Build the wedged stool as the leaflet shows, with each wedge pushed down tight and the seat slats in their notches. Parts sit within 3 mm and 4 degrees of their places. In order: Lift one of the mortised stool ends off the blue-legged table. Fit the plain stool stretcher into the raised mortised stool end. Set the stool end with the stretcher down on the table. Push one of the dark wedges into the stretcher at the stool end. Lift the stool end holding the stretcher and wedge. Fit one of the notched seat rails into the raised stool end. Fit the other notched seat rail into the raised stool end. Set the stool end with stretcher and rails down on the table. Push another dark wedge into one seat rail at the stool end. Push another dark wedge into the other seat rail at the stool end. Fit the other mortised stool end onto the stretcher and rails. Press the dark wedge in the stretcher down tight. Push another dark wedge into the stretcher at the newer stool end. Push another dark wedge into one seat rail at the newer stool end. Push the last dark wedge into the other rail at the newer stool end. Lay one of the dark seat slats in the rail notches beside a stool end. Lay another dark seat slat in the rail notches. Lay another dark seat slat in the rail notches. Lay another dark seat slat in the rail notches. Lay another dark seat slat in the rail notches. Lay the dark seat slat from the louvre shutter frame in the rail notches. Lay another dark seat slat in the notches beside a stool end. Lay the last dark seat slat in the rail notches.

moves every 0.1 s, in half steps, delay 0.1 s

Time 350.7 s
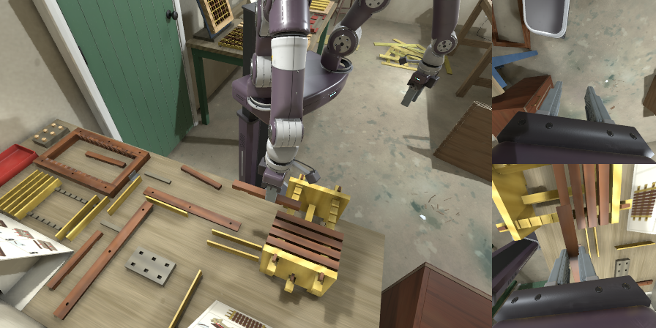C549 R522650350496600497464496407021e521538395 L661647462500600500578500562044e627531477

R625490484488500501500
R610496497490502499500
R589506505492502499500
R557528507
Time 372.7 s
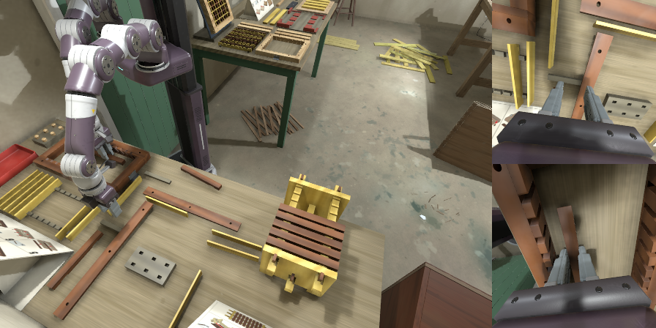C549 R350709442500600499463499407021e348597486 L390689361500600500592500461040e397587414

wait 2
R498486504
R498472504 L500498502
R498450504
R498430504
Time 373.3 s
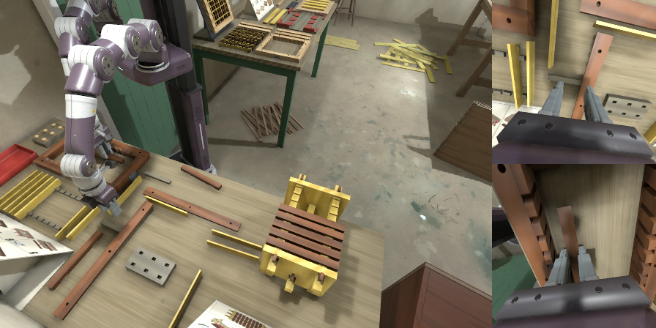C549 R350706442500600499463499407021e348594486 L390689361500600500592500461040e397587414

R489416507
R475412512
R458420521
R442430529 L498496502500500498500
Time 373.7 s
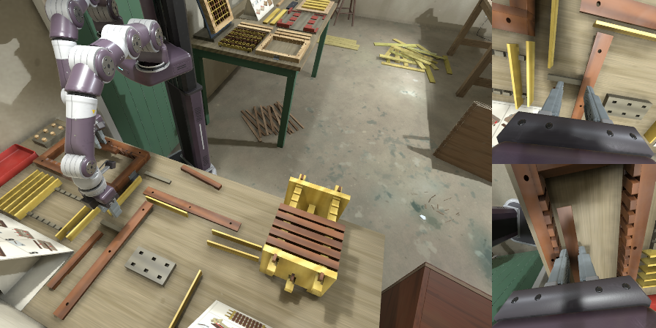C549 R348691443500600498463499407021e346580489 L390690361500600500592500461040e397587414

R430442534
R426450532 L500496504500500500500
R440462527
R460472521
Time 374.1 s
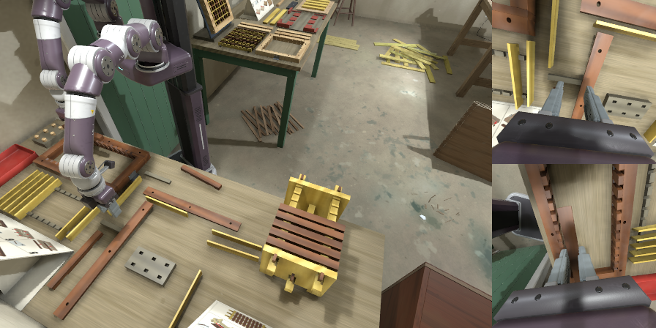C549 R334678449500600499463499407021e338567494 L390689361500600500592500462040e397587414

R479484514
R491492507 L500498502
L500498502
hold
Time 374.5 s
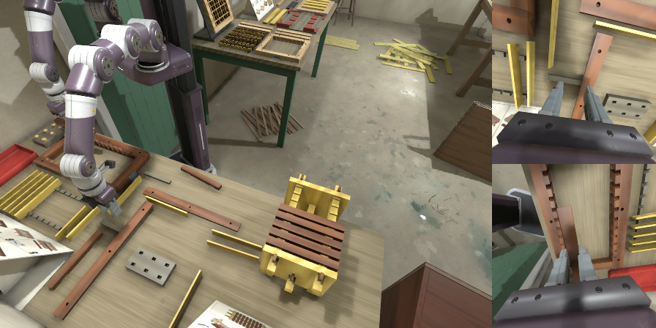C549 R329675452500600499463499407021e335564497 L390689361500600500592500462040e397587414

hold
R500496504 B504501499
B515503498
B529506496
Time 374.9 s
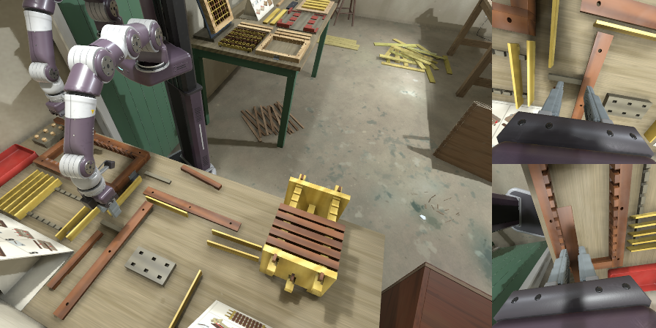C549 R328674451499600499463499407021e335564496 L389689360500600500592500461040e397587413

B541509494
B548510493
B548510493
B542509494
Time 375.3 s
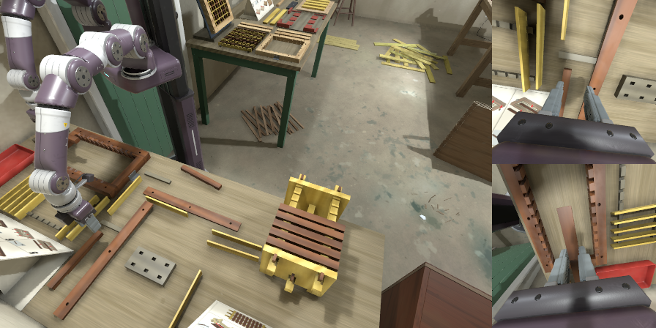C549 R316675437500600500461499408021e325564484 L375690345500600500592500460040e386588400

B529507496
B514503498
hold
hold
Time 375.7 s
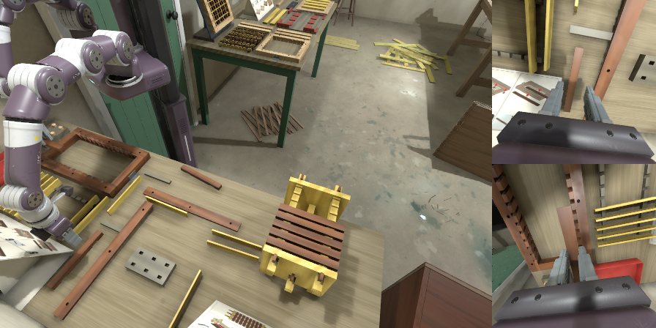C549 R309675429500600500460500408021e317563475 L367690336500600500591500459040e377586390

hold
hold
hold
R498500500
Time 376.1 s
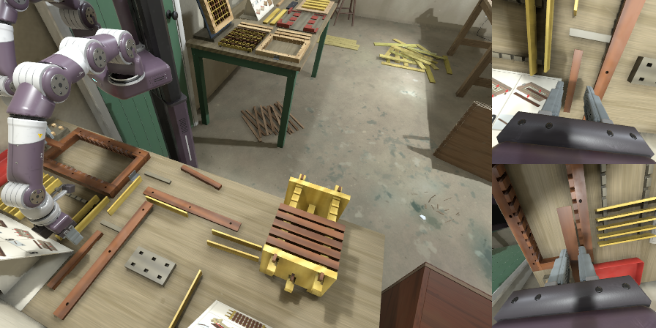C549 R309674430500600499460499408021e317564475 L368689337500600500591500459040e376587390

hold
hold
hold
hold
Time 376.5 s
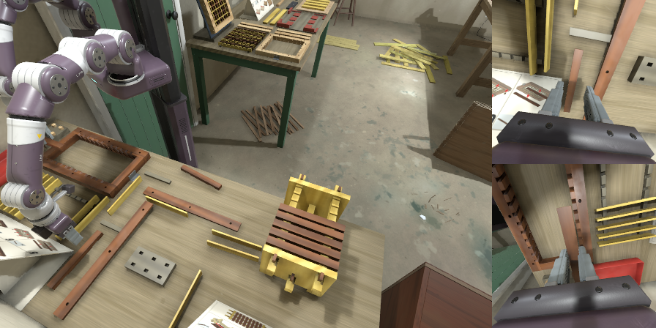C549 R309674430500600499460499408021e317564475 L368689337500600500591500459040e376587390

L498508502
L498518502
L500536504
L502552504
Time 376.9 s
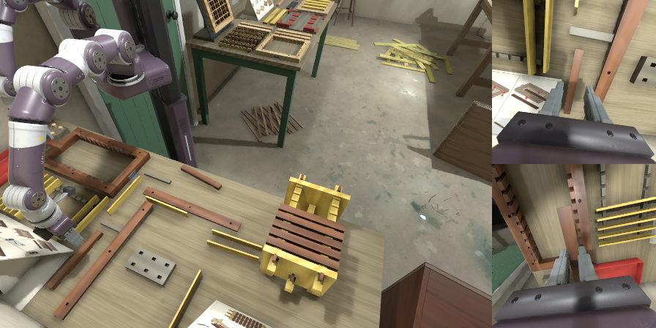C549 R309674430500600499460499408021e317564475 L367692337500600500591500459040e376589390

L502556504
L500550502
L500536502498502500500
L500526504
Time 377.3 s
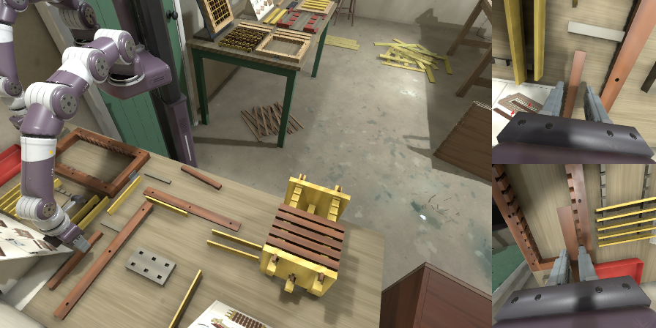C549 R309674430500600499460499408021e317564475 L368704337500600501591500459040e376599389

L500520504
L500518504
L500512502
hold
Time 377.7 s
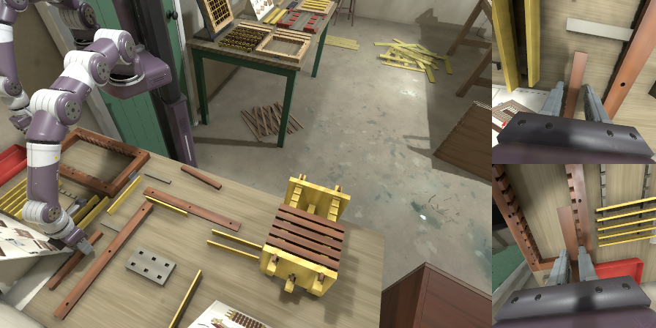C549 R309674430500600499460499408021e317564475 L368709337500600500591500458040e376605389

hold
L500496502500500500460
hold
L500498502
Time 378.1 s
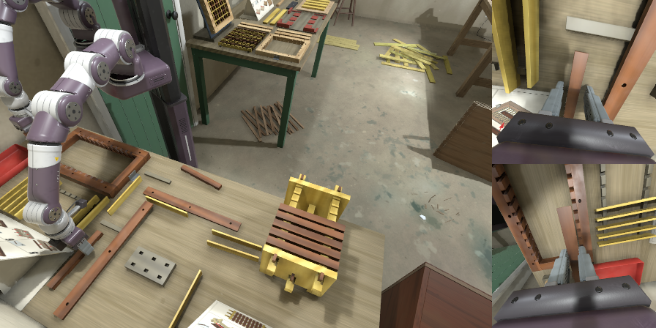C549 R309674430500600499460499408021e317564475 L368709337500600500591500458025e376606389

hold
hold
hold
R494478502498506502500 L500490504
R488456501494516502500 L500478504
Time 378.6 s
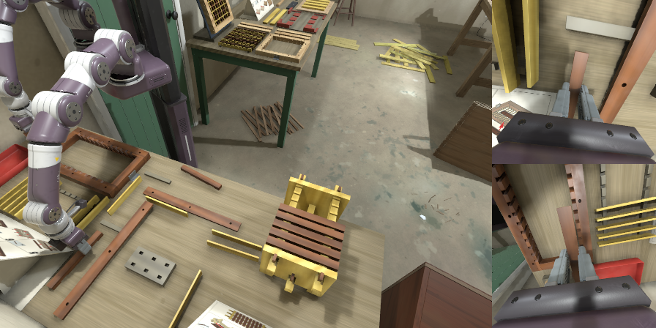C549 R309674430500600499460499408021e317564475 L368709337500600500591500458020e376606389

R476428502490528505500 L500460506500496500500
R464412503487538507500 L499444514500492500500
R464418501487538507500 L492434525500484500500
R474440500490530505500 L485432535500474500500
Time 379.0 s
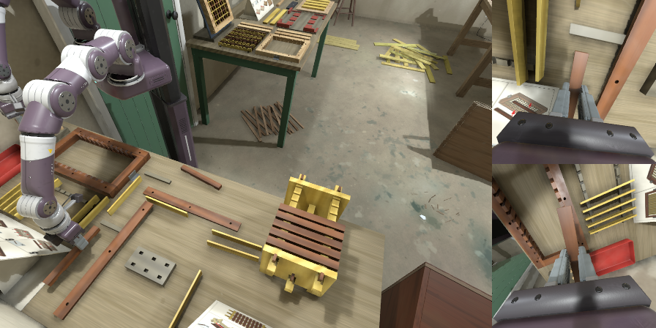C549 R303659429495600492441490420021e316554481 L367701338500600500592500462020e376598389

R486466499494518502500 L482430548500462500500
R494484498 L479426558502452500500
R498494500 L477424564502448500500
L477424566502448500500
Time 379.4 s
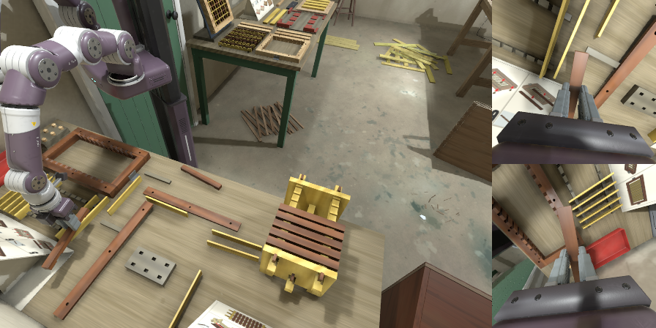C549 R301653429492599489433487427021e316549485 L364686348500600499600500490020e374579393

L479426566502448502500
L479426566502446502500
L479426568502446500500
L479428568502448500500
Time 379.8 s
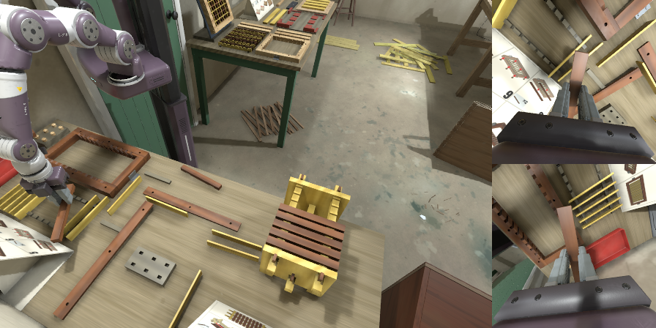C549 R301653429492599489433487427021e316549485 L359671361500600499596500528020e371560402

L479428568502448500500
L477428566502448500500
L481436560502454500500
L484448551502462500500
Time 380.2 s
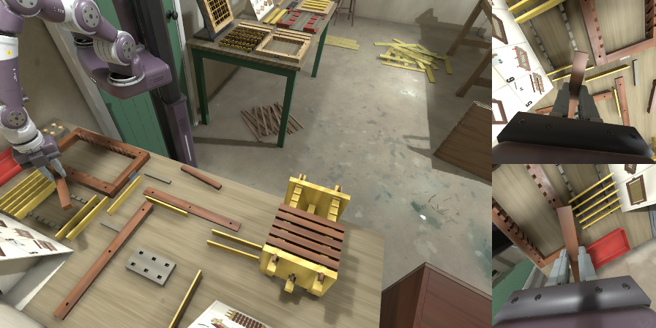C549 R301653429492599489433487427021e316549485 L355657375500600499579500561020e370546414

L491466535502476500500
L494480521500486500500
hold
hold
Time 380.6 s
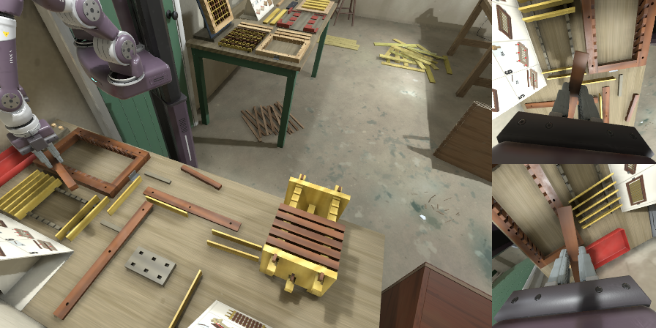C549 R301653429492599489433487427021e316549485 L353651381500600499568500573020e370539421

hold
B498500500
B492499501
B482498502
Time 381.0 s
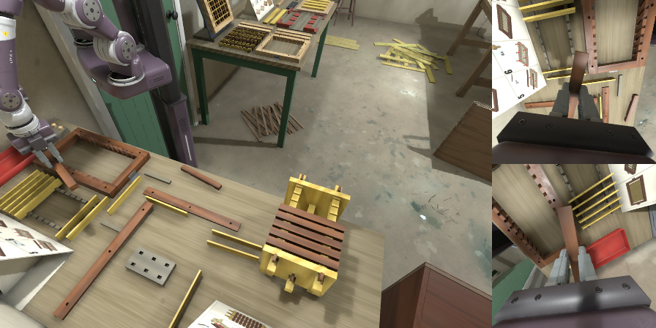C549 R301653429492599489433487427021e316549485 L353651381501600500568500573020e370539421

B472497504
B463497505
B455496506
B447495506
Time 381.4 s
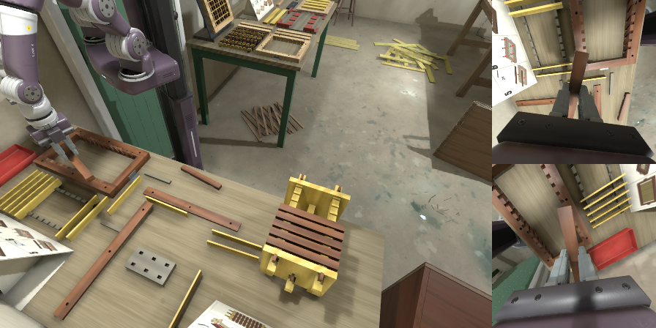C549 R311653437492599489434487426021e324549493 L364651390501600500567500574020e379539430

B441494507
B436494508
B432493508
B430493509
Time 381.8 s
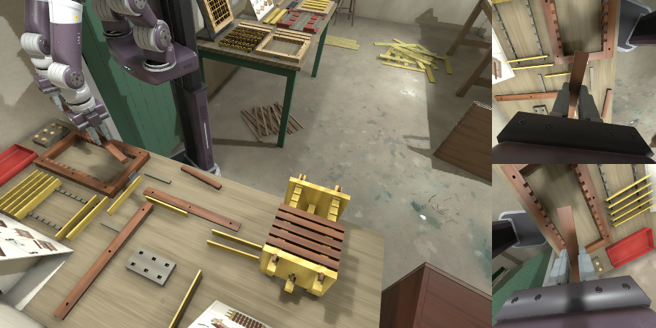C549 R330653455493599489436487425021e341549509 L384651409501600500566500575020e397539447

B429493509
B429493509
B430493508
B434494508
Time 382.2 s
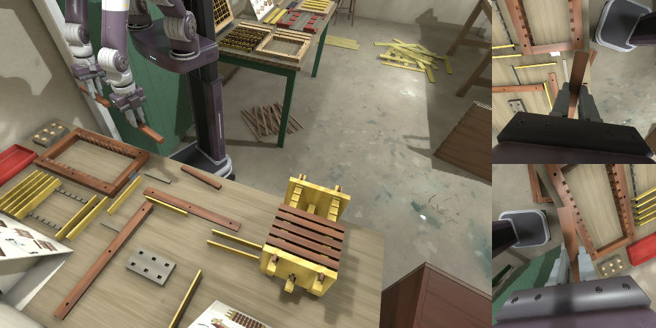C549 R352653476493599488438487423021e361549530 L407651431500600500564500577020e418539470

B438494508
B443495507
B450495506
B458496505
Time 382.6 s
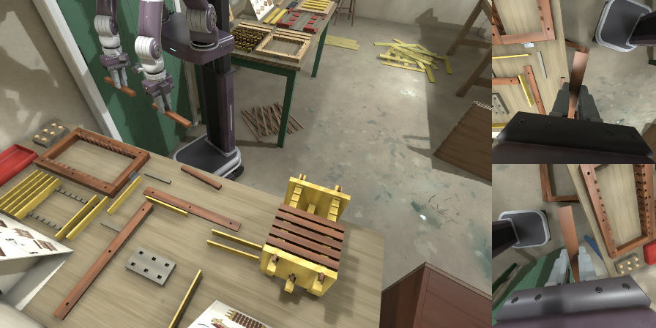C549 R370653494493599488439486422021e379549549 L426651451500600499562500578020e437539490

B467497505
B475498503
B485498502
B494500501
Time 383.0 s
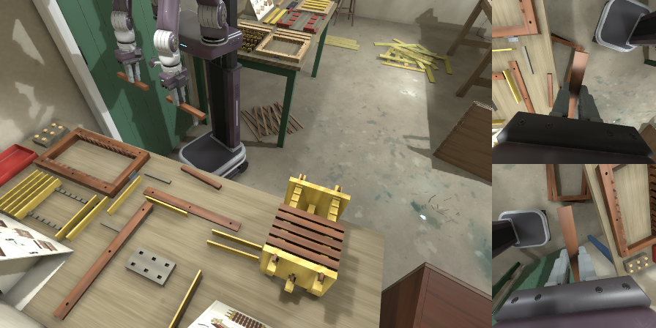C549 R379653504493599488440486421021e388549560 L436651461500600499561500579020e448539502

B498507501
B496517501
B493527502
B490537503
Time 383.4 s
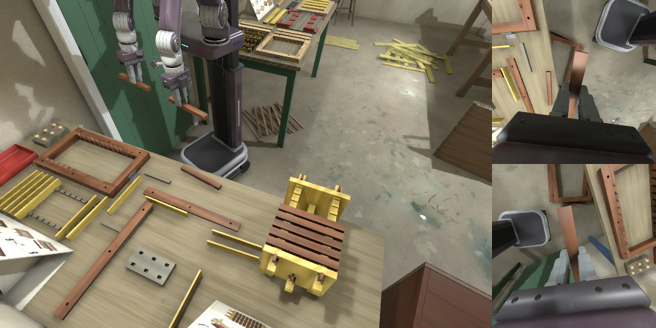C549 R382654502494599488440487421021e392549560 L439651459501600499561500579020e452539501

B487545504
R506498502500502502500 B484553504
B483559505
B482563505
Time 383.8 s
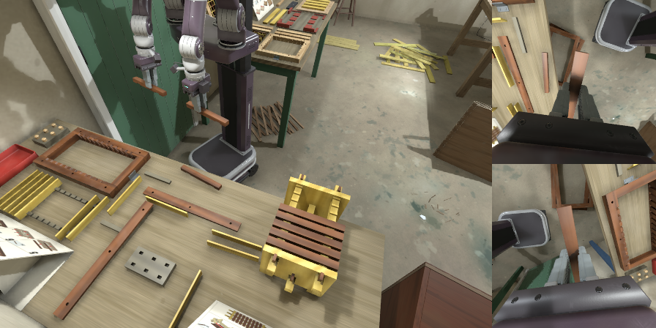C549 R403653492493599488441486421021e409549551 L460651450501600499560500580020e470539493

B481565505
B481565505
B481564506
B482561506
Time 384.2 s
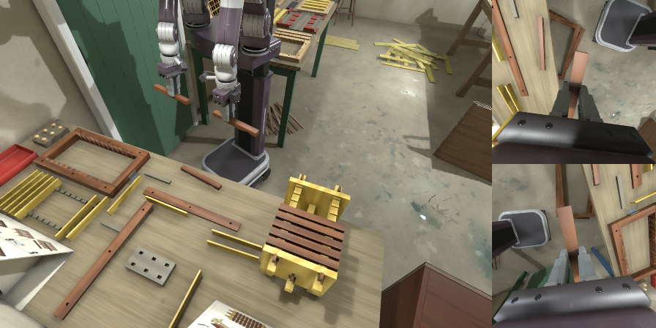C549 R430653478493599488442486420021e435549538 L488651437500600500559500581020e496539481

L498496504500500500500 B484557505
L498496504 B486551504
R496498502 B488543503
B490533503
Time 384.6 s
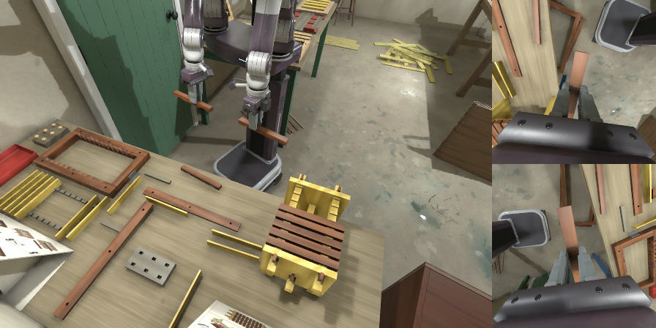C549 R453653467493599488443486419021e458549526 L512651426500600500558500582020e520539470

B493523502
B496513501
B500506501
B503507502
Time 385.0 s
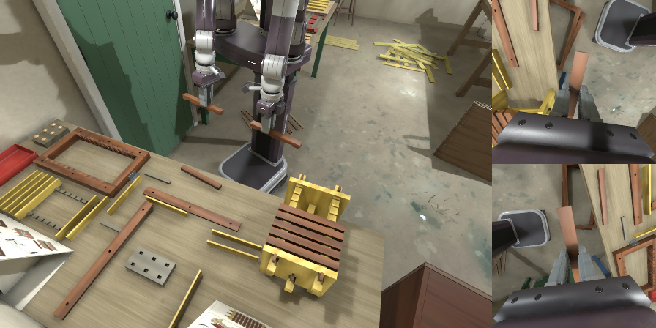C549 R461653463493599488443486419021e468549521 L520651423500600500557500582020e530539466

B505514503
B508523505
B511531507
B513538509
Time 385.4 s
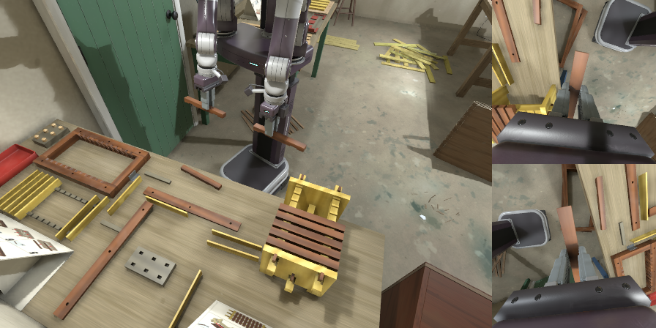C549 R465653456494599488444486418021e471549515 L524650417501600499556500583020e534539460

B515545511
L500498502 B517551513
B518556514
B520561514
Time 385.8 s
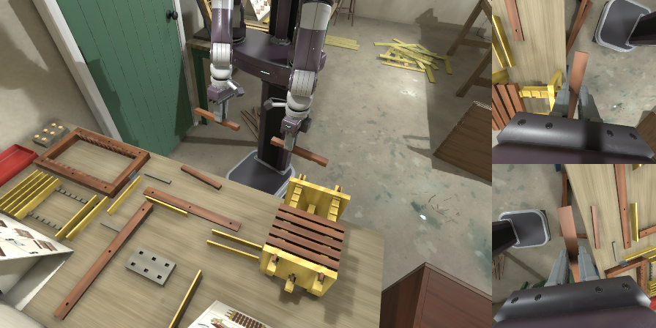C549 R479653437494599488447486416021e483549497 L540651399501600500553500585020e547539444

B521564515
B522567516
B523568517
B523569517
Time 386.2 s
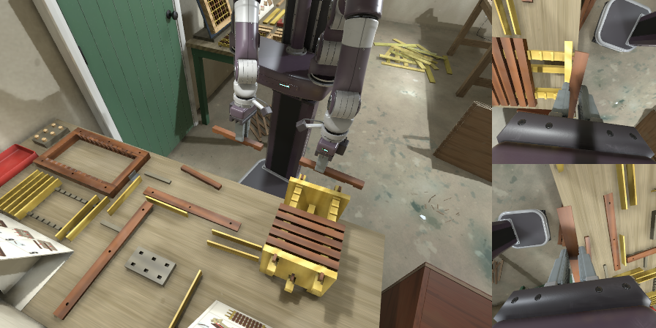C549 R500653411495599487451486414021e500549472 L562651376500600500550500587020e567539422

B522568516
B522567516
B522565516
B520562515
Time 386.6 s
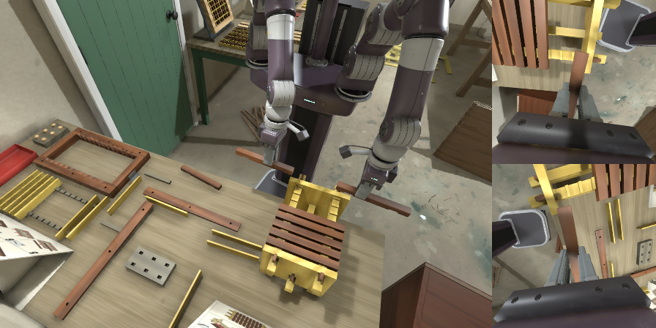C549 R523653384495599487455486412021e520549446 L587651353500600500545500589020e589539399

B519557513
B517551512
B515545511
B513539510
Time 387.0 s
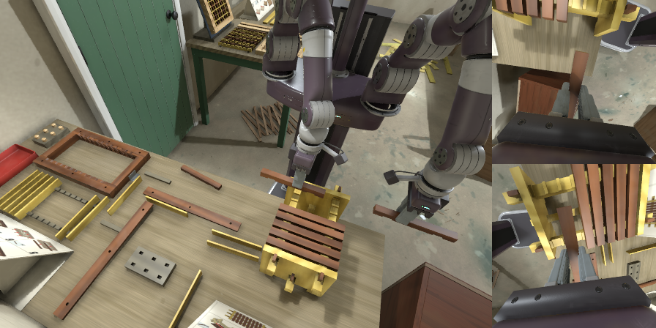C549 R542653364495599487459486410021e537549425 L607651335500600500542500591020e608539381

B511532508
B508524506
B506516504
B503508502
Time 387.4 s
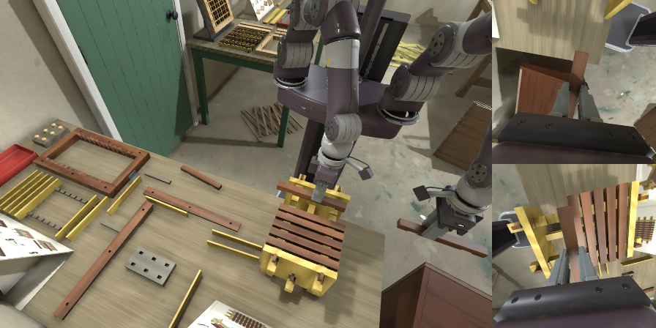C549 R553653353496599487461486409021e548549413 L619651325500600500540500592020e620539370

hold
hold
hold
hold
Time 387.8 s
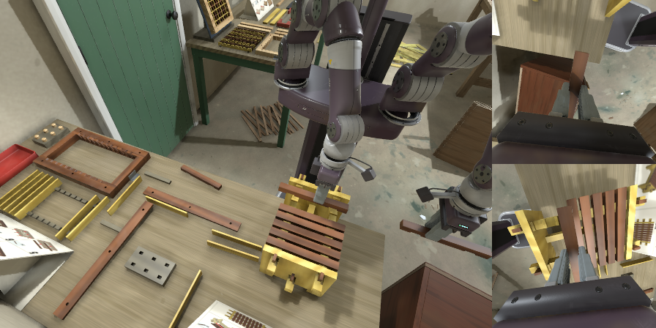C549 R554653352496599487461486409021e549549411 L619650325501600500540500592020e622539369

hold
hold
hold
hold
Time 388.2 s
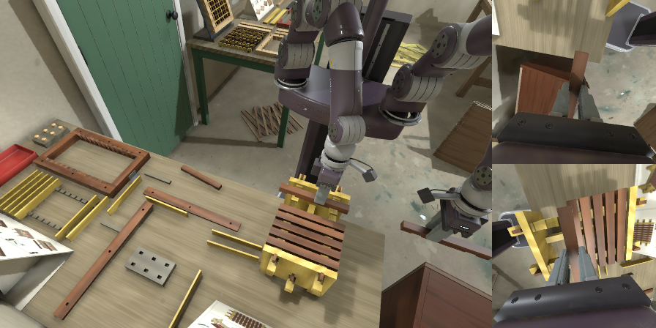C549 R554653352496599487461486409021e550549410 L620651324500600500540500592020e622539368

R502508504
R508524503500498500500
R514542505
R519552507498496500500
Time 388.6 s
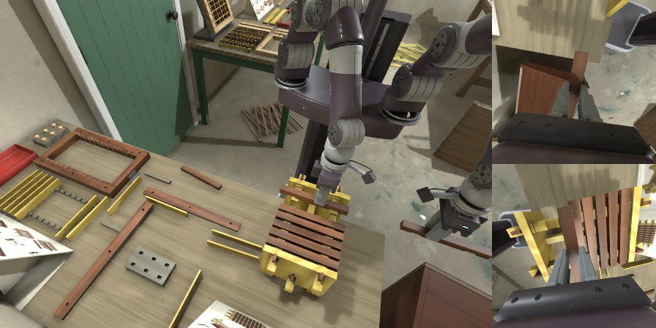C549 R555657352496599487461486409021e550551409 L620651325500600500540500592020e622539368

R515544507
R508528505
R502512504
R500504502
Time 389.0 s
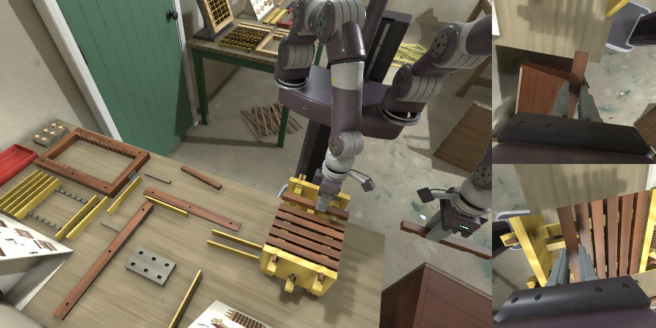C549 R558665353496599486463486408021e552556406 L620651325500600500540500592020e622539368

hold
hold
hold
R498500504
R498506504500500502500
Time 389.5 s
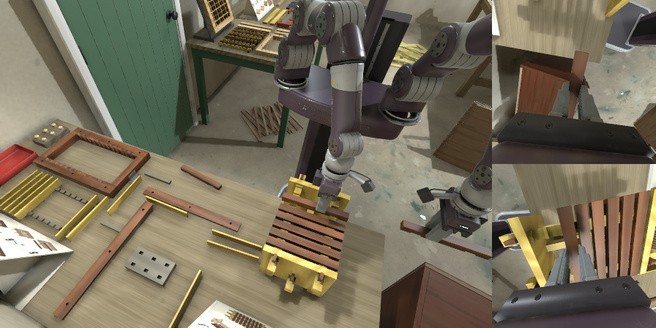C549 R558665352496599486463486408021e552556406 L620651325500600500540500592020e622539368

R496508502
R498510502
R498510502
R498508504
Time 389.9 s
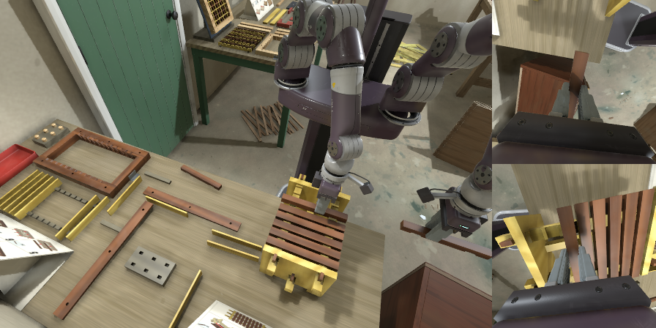C549 R558668352495599487463486408021e553558405 L620651325500600500540500592020e622539368

R498506504
hold
R498502504
R500502502
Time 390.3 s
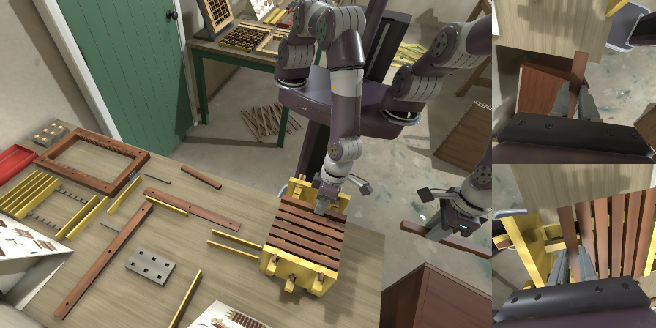C549 R557669353495599486463485408021e553559405 L620651325500600500540500592020e622539368

hold
R500504502
R500506504
R500498502500500500500
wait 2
